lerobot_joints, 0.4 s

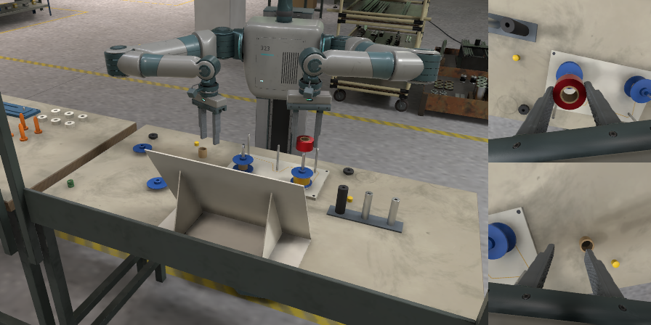R joints 88 48 -86 136 -90 93 -60, 433 -201 90, 0 0 -100, -54 -84 0, 56. L joints 100 35 -90 111 -80 93 -96, 553 142 170, 0 0 -100, 15 -99 0, 55. Torso joints 677. Base. Camera 1822 189 787, -86 -16 -48, -20 98 2
{"right_j1.pos": 87.6, "right_j2.pos": 48.1, "right_j3.pos": -85.5, "right_j4.pos": 135.6, "right_j5.pos": -89.5, "right_j6.pos": 92.7, "right_j7.pos": -59.6, "right_grip.pos": 44, "left_j1.pos": 100.3, "left_j2.pos": 35.1, "left_j3.pos": -89.9, "left_j4.pos": 110.5, "left_j5.pos": -80.2, "left_j6.pos": 92.8, "left_j7.pos": -95.6, "left_grip.pos": 43, "t1.pos": 677.5, "forward.pos": 0.0, "left.pos": 0.0, "turn_left.pos": 0.0}

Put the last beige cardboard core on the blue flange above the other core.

{"right_j1.pos": 83.6, "right_j2.pos": 54.3, "right_j3.pos": -87.1, "right_j4.pos": 139.0, "right_j5.pos": -94.4, "right_j6.pos": 91.0, "right_j7.pos": -63.7, "right_grip.pos": 44, "left_j1.pos": 100.3, "left_j2.pos": 35.0, "left_j3.pos": -89.9, "left_j4.pos": 110.4, "left_j5.pos": -80.2, "left_j6.pos": 92.8, "left_j7.pos": -95.7, "left_grip.pos": 35, "t1.pos": 677.6, "forward.pos": 0.1, "left.pos": -0.1, "turn_left.pos": 0.0}
